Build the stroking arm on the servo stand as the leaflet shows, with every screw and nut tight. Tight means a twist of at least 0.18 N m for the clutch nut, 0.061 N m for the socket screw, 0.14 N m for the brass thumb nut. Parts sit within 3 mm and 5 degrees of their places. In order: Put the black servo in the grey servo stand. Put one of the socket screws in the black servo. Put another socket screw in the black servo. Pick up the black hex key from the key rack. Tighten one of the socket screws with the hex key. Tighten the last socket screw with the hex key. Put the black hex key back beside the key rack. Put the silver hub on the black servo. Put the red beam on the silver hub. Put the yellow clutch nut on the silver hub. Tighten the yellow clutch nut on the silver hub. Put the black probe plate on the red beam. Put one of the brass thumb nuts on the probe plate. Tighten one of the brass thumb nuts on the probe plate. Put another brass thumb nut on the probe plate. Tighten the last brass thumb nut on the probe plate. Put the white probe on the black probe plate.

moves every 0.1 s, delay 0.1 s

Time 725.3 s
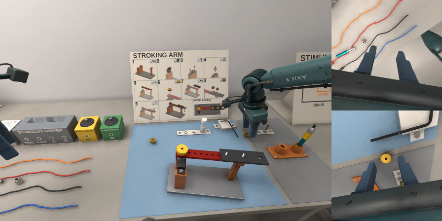C537 R582608357522597500498500600043e600518299 L416571305500600500566500425040e369537251 E494537

R500502500500499500496
R500511500
R501519499501500500500
R501515500
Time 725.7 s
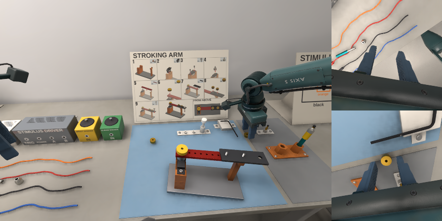C537 R583613357522597501498500600039e600519300 L416571305500600500566500425040e369537251 E494537

hold
hold
hold
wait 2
R500500500500500501461
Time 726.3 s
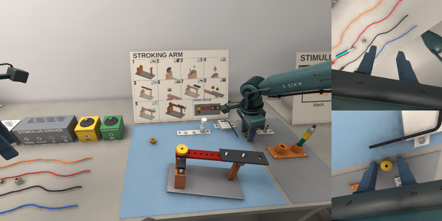C537 R583614357522597501498499600039e600520300 L416571305500600500566500425040e369537251 E494537

hold
R500500500500500500500
hold
hold
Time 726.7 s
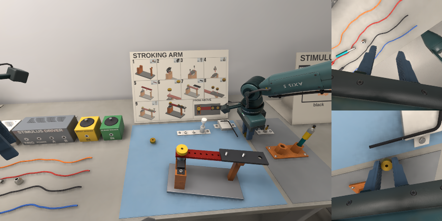C537 R583614357522598501498499600021e600520300 L416571305500600500566500425040e369537251 E494537

hold
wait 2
R499480500500488501500
R498460499500474503500
R495448496499465504500
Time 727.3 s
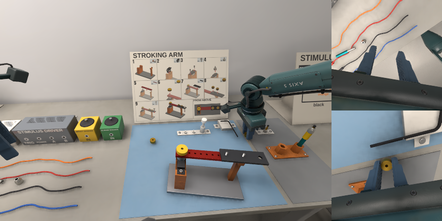C537 R582608357521598504486499599021e603516295 L416571305500600500566500425040e369537250 E494537

R492449492498460504500
R488451487497457503500e521491473
R485453481497457503500
R481458474497457503500
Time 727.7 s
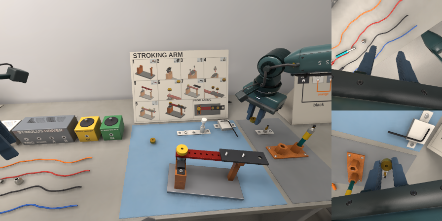C537 R578587352511599511433499574021e612511284 L416571305500600500566500425040e369537251 E494537

R477464468496457502500
R473472462495457501500
R472479458495457501500
R471488456495457501500
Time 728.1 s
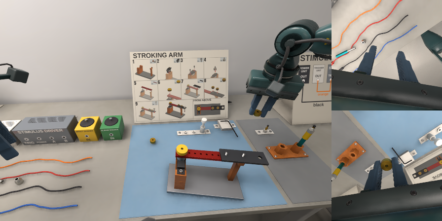C537 R568573338502600510402500520021e617510276 L416571305500600500566500425040e369537251 E494537

R470495454495457500500e505503495
R470502454495457499500e502503500
R472509456495458499500
R479519466496465499500
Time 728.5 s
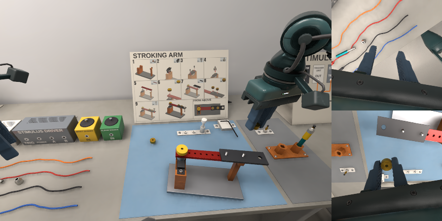C537 R556571319499600504409501458021e618511274 L416571305500600500566500425040e369537251 E494537

R486524478497474499500
R493518489498485499500
hold
hold
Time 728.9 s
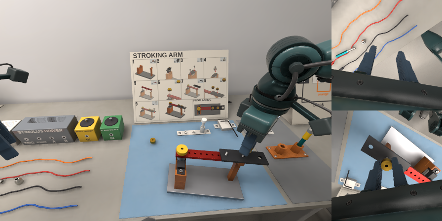C537 R550579311500600500428500431021e616511277 L416571305500600500566500425040e369537250 E494537

hold
Re503507502
Re505515505
Re506520506
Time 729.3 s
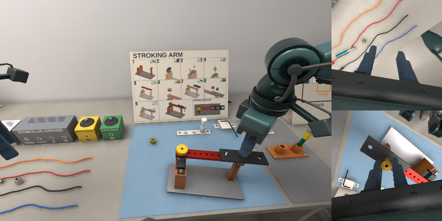C537 R550579311500600500428500431021e617512278 L416571305500600500566500425040e369537251 E494537

Re507522506
Re506521506
Re505520506
Re503519506
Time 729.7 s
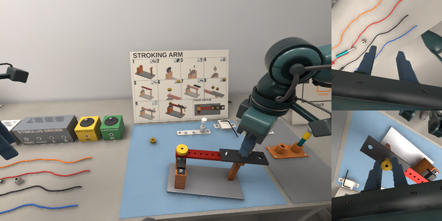C537 R550579311500600500427500431021e619523281 L416571305500600500566500425040e369537251 E494537

Re502519506
hold
hold
hold
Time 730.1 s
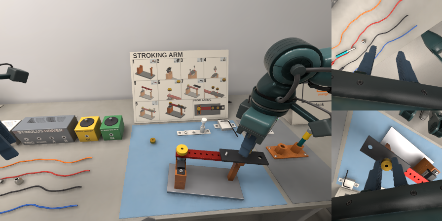C537 R550579311500600500427500431021e620528282 L416571305500600500566500425040e369537251 E494537

R500502501501500500500
R500504501
R500504501501500500500e502498498
R500503500e500495498
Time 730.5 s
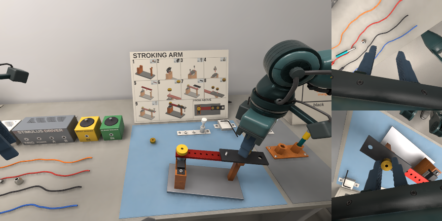C537 R550580311500600501427501431021e620528282 L416571305500600500566500425040e369537250 E494537

R500503500e500495498
R500504500e500496499
R499505500e501497499
R499506500e501497499
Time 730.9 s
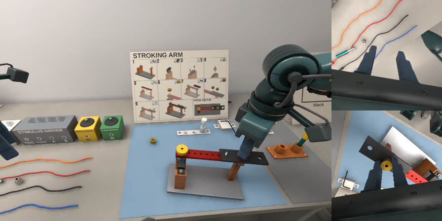C537 R550582311500600501427501431021e620526282 L416571305500600500566500425040e369537251 E494537

R500504500e500498499
hold
hold
hold
R500502500500522501500e497486496
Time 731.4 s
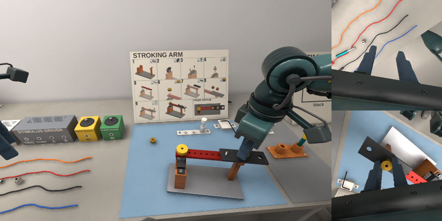C537 R550582311500600501427501431021e620525282 L416571305500600500566500425040e369537251 E494537

R500503500500544501500e495473492
R500503500500554500500
R500502500499555500500
R500502500499555501500
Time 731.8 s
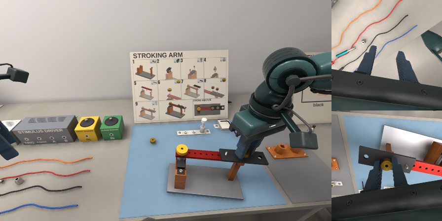C537 R551582312500600502403501475021e618517280 L416571305500600500566500425040e369537251 E494537

R500502500500555501500
R500502500500555501500
R500502500499555501500e498495499
R500502500499555501500
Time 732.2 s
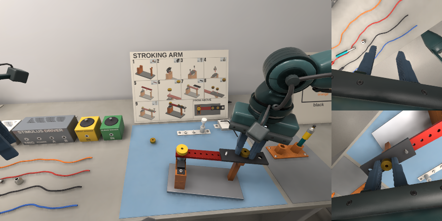C537 R551582311500600502414499552021e617514278 L416571305500600500566500425040e369537251 E494537

R500502500500555500500
R500502500500555500500e497494498
R500502500500555500500
R500502500500555500500
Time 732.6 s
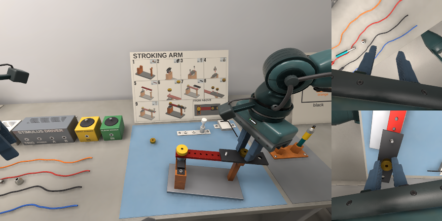C537 R551582311500600501487499599021e616510277 L416571305500600500566500425040e369537251 E494537

R500502500500555500500e497493498
R500502500500555501500
R500502499499555501500
R500502499499555500500e496492499
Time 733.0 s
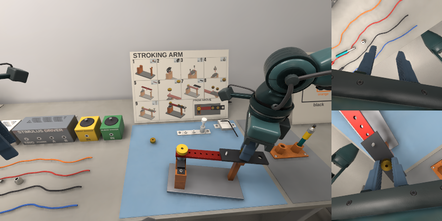C537 R551582311500600502562499579021e614506276 L416571305500600500566500425040e369537251 E494537

R500502499499555500500e497495500
R499502500499555500500
R499502500499555500500e493490499
R499502500500555500500
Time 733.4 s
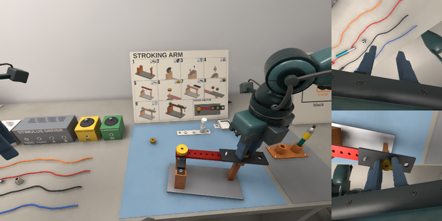C537 R550582311500600501599500511020e612503275 L416571305500600500566500425040e369537251 E494537

R500502500500555500500
R500502500499555500500e491487497
R499502500499555501500
R499502500500555501500e496495499
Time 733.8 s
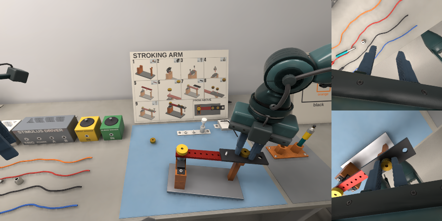C537 R551582311500600501577501436020e608497273 L416571305500600500566500425040e369537251 E494537

R499502500500555500500e497497500
R500502500499555500500
R500502500499552500500
R500502500500533500500
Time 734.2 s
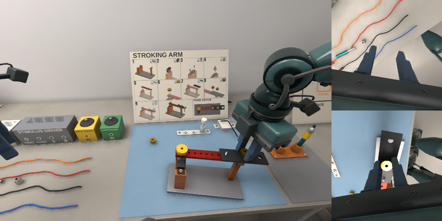C537 R550582311500600501508501400020e605493272 L416571305500600500566500425040e369537251 E494537

R500502500500513500500
hold
hold
R500502500500477500510
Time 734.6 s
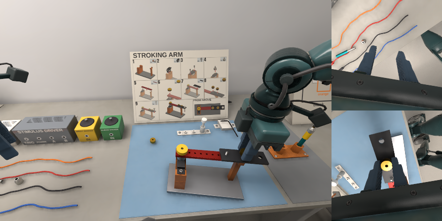C537 R550582311500600501488501401020e604492272 L416571305500600500566500425040e369537251 E494537

R500502499500455500507e514517507
R500501499500446500500
R500500500500446500500
R500500500500445500500
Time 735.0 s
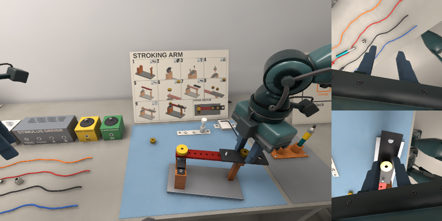C537 R550583311500600501548501412027e609498274 L416571305500600500566500425040e369537251 E494537

R500500500500445500500e510516504 L500500500
R500500500500446500500
R500500500500446500500
R500500500501445500500
